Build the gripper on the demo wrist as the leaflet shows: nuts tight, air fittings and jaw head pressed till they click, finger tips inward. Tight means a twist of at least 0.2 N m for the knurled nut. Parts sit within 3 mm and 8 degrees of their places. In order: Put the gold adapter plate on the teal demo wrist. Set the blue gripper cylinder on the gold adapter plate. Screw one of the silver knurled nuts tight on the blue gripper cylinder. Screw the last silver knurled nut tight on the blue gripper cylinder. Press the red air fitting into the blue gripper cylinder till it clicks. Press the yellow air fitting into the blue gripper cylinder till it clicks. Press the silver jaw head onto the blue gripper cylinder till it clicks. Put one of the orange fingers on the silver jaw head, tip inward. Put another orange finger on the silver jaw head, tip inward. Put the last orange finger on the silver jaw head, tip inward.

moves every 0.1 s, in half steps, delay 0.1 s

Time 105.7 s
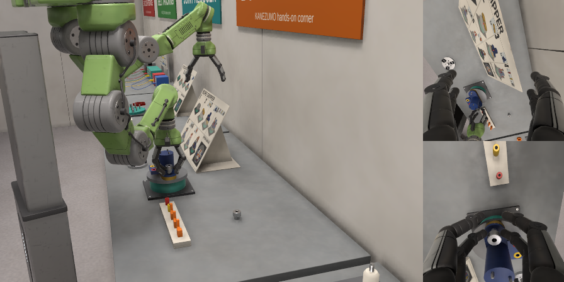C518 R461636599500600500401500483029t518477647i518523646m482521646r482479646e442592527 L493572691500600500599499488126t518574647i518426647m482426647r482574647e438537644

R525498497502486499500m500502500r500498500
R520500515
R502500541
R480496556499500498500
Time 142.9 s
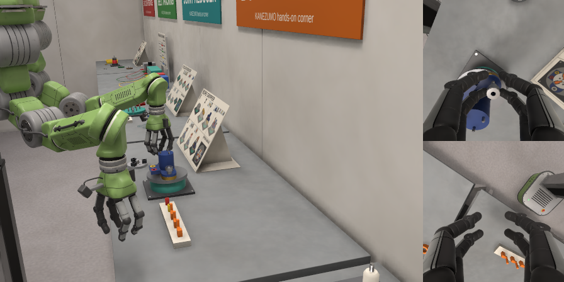C518 R445624475500600500423500564040t518472646i518528647m482528647r482472646e388575525 L449632638501600501564499577017t518516647i518484646m482482647r482518647e373587638

L498508501m500521491
L498506501
L499506503500512500500
L500508504500532500500r500478491
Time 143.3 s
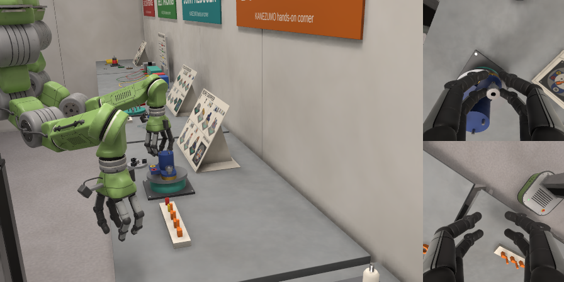C518 R445624475500600500423500564040t518472646i518528647m482528647r482472646e388575525 L449634638501600501564499577017t518516647i518484646m482483647r482518647e373587638

L502508508500546500500
L502508508500552500500
L505502506499552498500m500521491
L504502505500552500500
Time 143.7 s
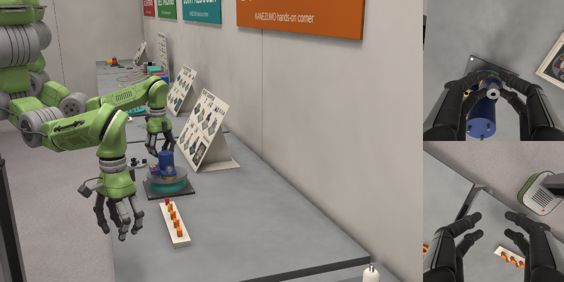C518 R445624475500600500423500564040t518472646i518528647m482528647r482472646e388575525 L450635639501600501583499556017t518516647i518484646m482482647r482517647e373587639

L506500504500552500500
L505500502500554500500m500522491
L507500501499552498500
L507500501499552498500r500477491
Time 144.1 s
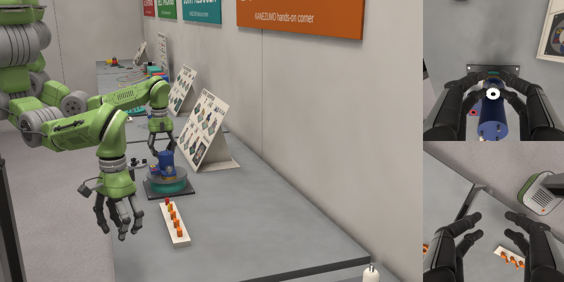C518 R445624475500600500423500564040t518472646i518528647m482528647r482472646e388575525 L451635640501600500598499521017t518516647i518484646m482483647r482517647e374585639

L507500501500552500500
L506500499500552500500
L504500498500540500500r500477490
L500500500499520498500m500523490
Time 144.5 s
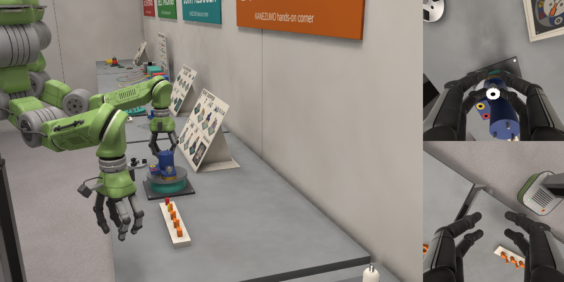C518 R445624475500600500423500564040t518472646i518528647m482528647r482472646e388575525 L453635640501600499599499484017t518516647i518484646m482482647r482517647e376583639

hold
hold
L497500499502500499500t500503500i500497500m500521491r500480491
Lt500507500i500493500m500517492r500484492
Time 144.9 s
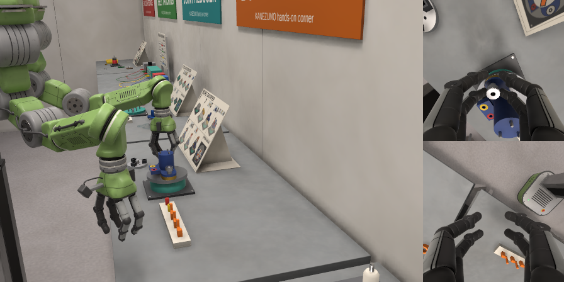C518 R445624475500600500423500564040t518472646i518528647m482528647r482472646e388575525 L453635640501600499597499475017t518516647i518484646m482482647r482517647e376583639

L498500501500500500500i500494500m500516492r500485492
Lm500515492r500486492
Lm500514493r500487493
Lm500513494r500488494
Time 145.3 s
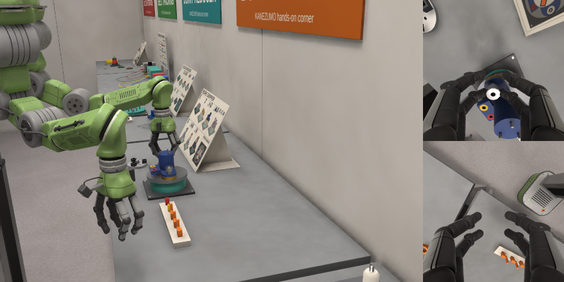C518 R445624475500600500423500564040t518472646i518528647m482528647r482472646e388575525 L453636640501600499597499474029t518523647i518478646m482482645r482518645e376583639

L498498501500498500500m500512495r500489495
L495498503500486500500m500511496r500490496
L492498506501472502500m500510496r500491496
L491500509501464502500m500509497r500492497
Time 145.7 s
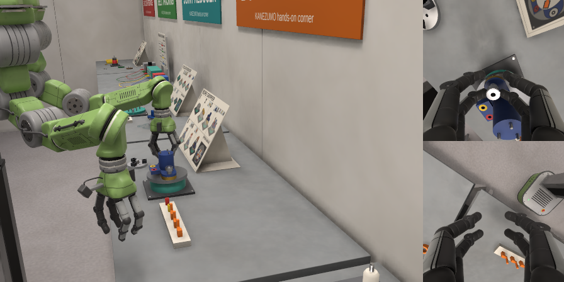C518 R445624475500600500423500564040t518472646i518528647m482528647r482472646e388575525 L453636640501600500598499481030t518523647i518477646m482482645r482518645e376584639

L492498511500464500500m500508498r500492498
L490498511500464500500m500507498r500493498
L488498512500464500500m500506499r500493499
L488498512500464500500m500505499r500494499
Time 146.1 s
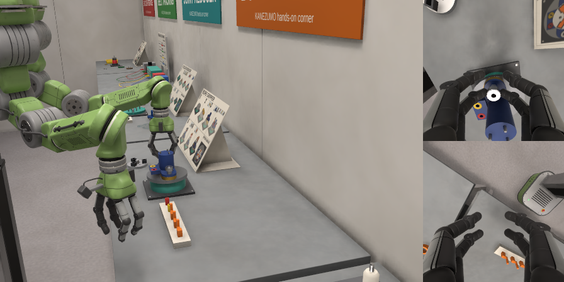C518 R445625474500600500423500564040t518472646i518528647m482528647r482472646e388575525 L451636641500600500600500507030t518523647i518477646m482483645r482519645e375585639

L485500511500466500500m500504499r500494499
L476500505500478500500m500502500r500496499
L468500498m500500501r500498500
L479500470m500494502r500498500
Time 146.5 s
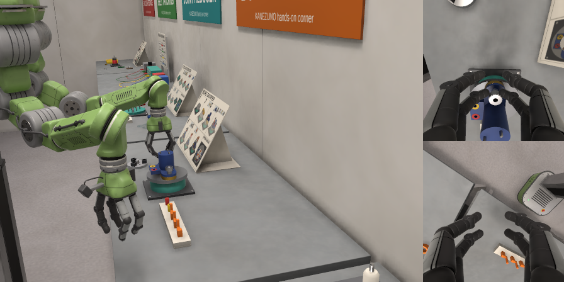C518 R445624475500600500423500564040t518472646i518528647m482528647r482472646e388575525 L448635643501600500597499526030t518523647i518477646m482485645r482520646e372586640

L496504444m500493502r500495499
L517504439m500494501
L531504459r500485496
L538498495m500498500r500492498
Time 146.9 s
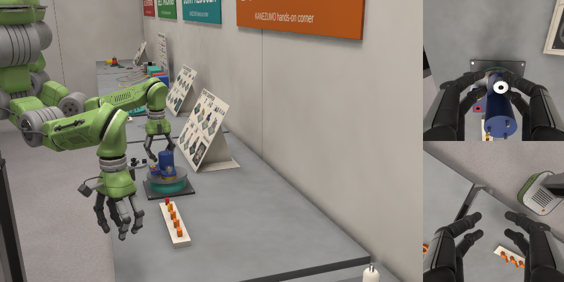C518 R445624475500600500423500564040t518472646i518528647m482528647r482472646e388575525 L450636634500600500596500526030t518523647i518477646m482478647r482521646e372587638

L532500529r500502501
L513500556r500505502
L492498566r500505501
L470498558r500503500
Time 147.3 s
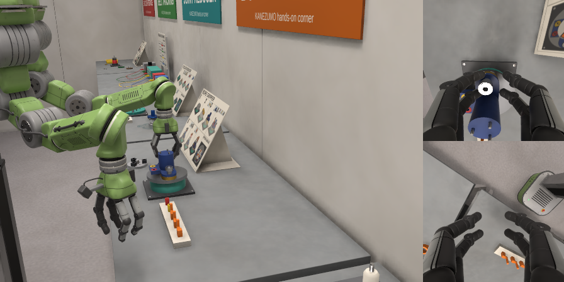C518 R445625474500600500423500564040t518472646i518528647m482528647r482472646e388575525 L455636639499600499597501526031t518523647i518477647m482470648r482520647e379585639

L461498539m500510498r500502500
L457502503
L467500472m500502500
L486498447
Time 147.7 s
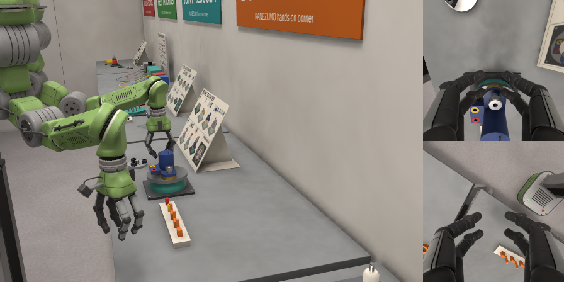C518 R445624475500600500423500564040t518472646i518528647m482528647r482472646e388575525 L447636644501600500597500526031t518523647i518477647m482478646r482523646e372586641

L508496438m500499500
L525500441r500493499
L536500463r500488498
L538500500r500495499
